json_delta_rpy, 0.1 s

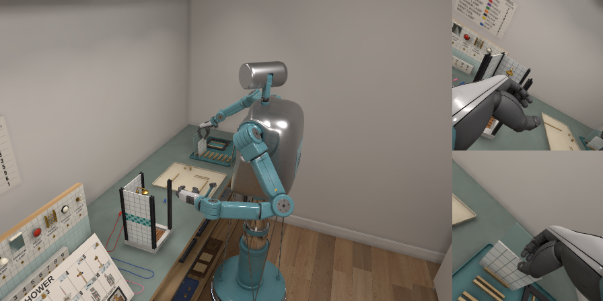R 547 -497 140, 11 0 -99, 99 1 11, 11, tips 15 34 124, 21 59 125, 4 60 125. L 268 315 281, 36 -89 -26, -93 -38 0, 31, tips 15 -23 125, 21 -70 125, 4 -70 125. Base. Camera -270 1447 1125, 28 -85 -46, -94 -34 6

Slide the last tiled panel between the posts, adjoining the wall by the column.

{"right": {"position": {"x": -0.4, "y": 0.1, "z": 0.2}, "grip": 0.12}, "left": {"grip": 0.32}}
